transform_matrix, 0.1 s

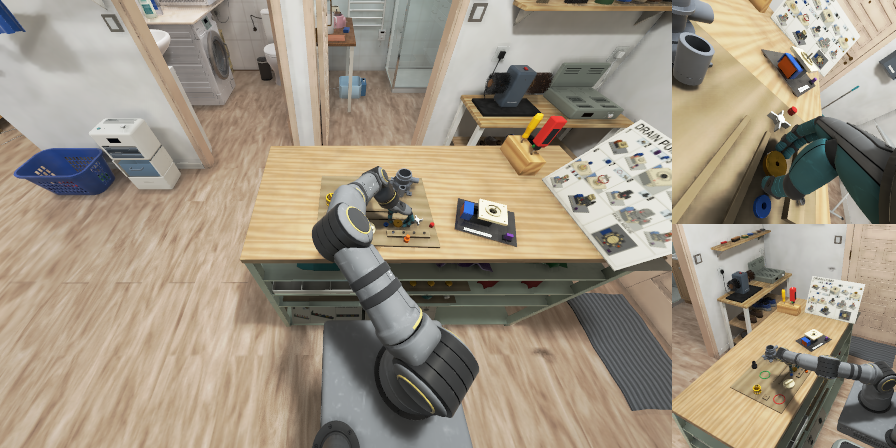R 517 -60 24, 0 0 -100, -21 -98 0, 34, tips 13 16 104, 20 63 105, 5 63 105. Base. Head 0 53. Camera 14 159 678, 60 0 -80, 0 -100 0
matrix: 0.978 -0.211 0.001 0.517 -0.211 -0.978 -0.001 -0.060 0.002 0.000 -1.000 0.024; gripper: 0.034; thumb: 0.013 0.016 0.104; index: 0.020 0.063 0.105; middle: 0.005 0.063 0.105
base: 0.000 0.000 0.000
head: -0.001 0.924

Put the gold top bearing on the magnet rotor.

matrix: 0.978 -0.211 0.002 0.517 -0.211 -0.978 -0.001 -0.060 0.002 0.000 -1.000 0.024; gripper: 0.026; thumb: 0.012 0.019 0.104; index: 0.020 0.058 0.105; middle: 0.005 0.058 0.105
head: 0.001 0.924
